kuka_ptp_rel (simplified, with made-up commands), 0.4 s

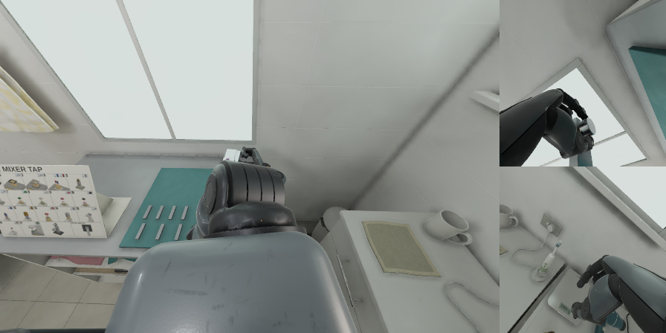R joints 49 60 -48 127 42 -89 74, 558 -137 292, 0 0 -100, 100 -9 0, 15, tips 17 25 123, 25 68 125, 6 44 75, -13 40 66. L joints -27 8 33 91 -76 -86 25, 49 662 152, -95 30 0, -30 -94 -19, 14, tips 17 -25 123, 25 -67 125, 6 -44 73, -13 -40 65. Torso joints 726. Base. Head 85 46. Camera 56 80 682, 6 69 -72, 100 -9 0

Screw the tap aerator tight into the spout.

R: PTP_REL {A1 -0.08, A2 0.24, A3 0.22, A4 0.36, A5 0.13, A6 -0.10, A7 0.07}
R: GRIP(14.8)
L: PTP_REL {A1 19.26, A2 9.49, A3 12.25, A4 -23.37, A5 -0.52, A6 -17.79, A7 -2.84}
L: GRIP(0.5)
L: SET_thumb({thumb_x 0.0, thumb_y -2.2, thumb_z -0.4})
L: SET_index({index_x 0.0, index_y 2.1, index_z -0.7})
L: SET_middle({middle_x 0.0, middle_y -0.1, middle_z -2.5})
L: SET_ring({ring_x -0.1, ring_y 0.0, ring_z -2.5})
